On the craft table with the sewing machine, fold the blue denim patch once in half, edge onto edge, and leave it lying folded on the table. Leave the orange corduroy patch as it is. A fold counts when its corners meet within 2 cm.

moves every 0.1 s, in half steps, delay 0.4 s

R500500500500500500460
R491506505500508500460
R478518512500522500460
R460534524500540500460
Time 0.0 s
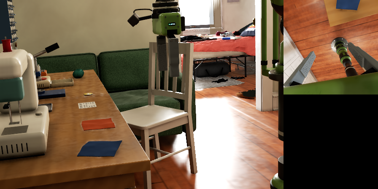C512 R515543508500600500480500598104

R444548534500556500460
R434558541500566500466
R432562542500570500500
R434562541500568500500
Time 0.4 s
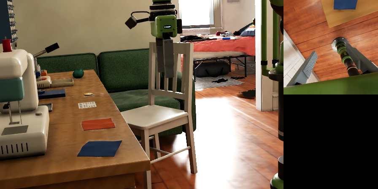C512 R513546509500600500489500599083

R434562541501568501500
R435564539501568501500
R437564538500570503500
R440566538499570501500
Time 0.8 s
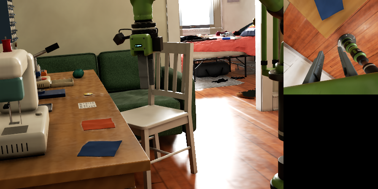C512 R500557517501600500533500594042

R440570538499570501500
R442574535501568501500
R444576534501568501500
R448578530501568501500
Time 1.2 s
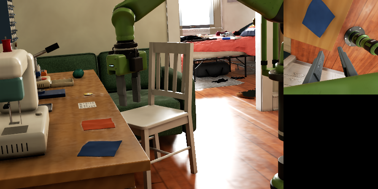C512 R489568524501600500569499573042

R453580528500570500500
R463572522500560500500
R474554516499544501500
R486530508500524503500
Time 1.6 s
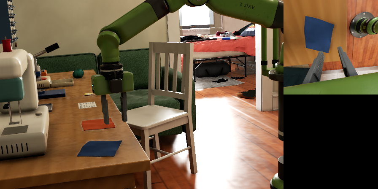C512 R476585532500600500596500527042

R493512501
hold
hold
R500500500500500500500
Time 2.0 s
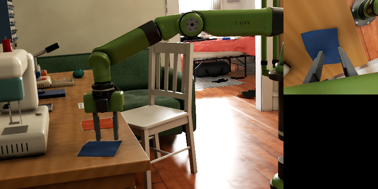C512 R469598536501600500599499490042

hold
R500500500500500500484
R499504501
R499506501
R499510501
R499508501
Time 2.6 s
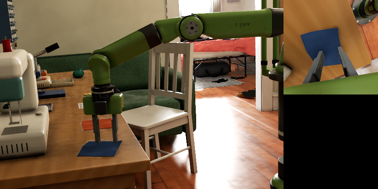C512 R469599536500600500599500488042

R499510501
R499508501
R499510501
R497510503
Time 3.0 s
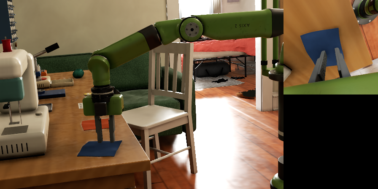C512 R469599536500600500599500488026

R499512501
R500510500
R500512500
R500512500
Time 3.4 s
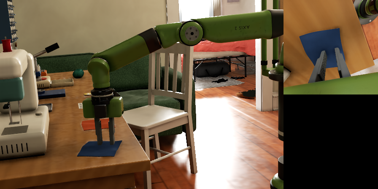C512 R468601537500600500599500488026

R500514500
R500500500
hold
hold
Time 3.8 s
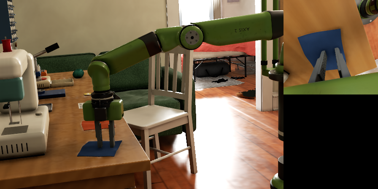C512 R468603537500600500599500488026

hold
hold
hold
R513500505500494500500
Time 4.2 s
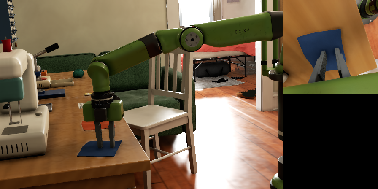C512 R468604537500600500599500488026

R528500512500486500500
R542502518500478500500
R543500520500476500500
R549500520500474500500
R549502520500474500500
R546502520500476500500
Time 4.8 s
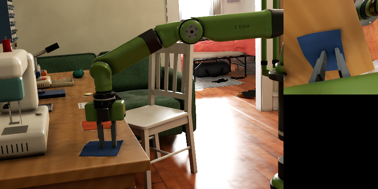C512 R471604538500600500600500492025

R541500517501478499500
R527486511
R508472503500494500500
R470474495
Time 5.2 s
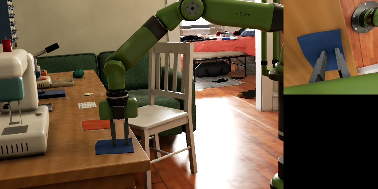C512 R480604542499600500599501510025

R441488487500500497516
R430500484
R438502487500500497500
R454500492
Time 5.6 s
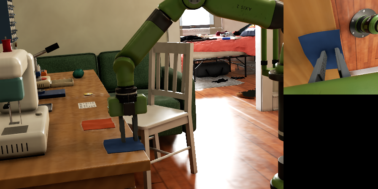C512 R485601544499600500598501520026

R473498495500500500500
hold
hold
hold
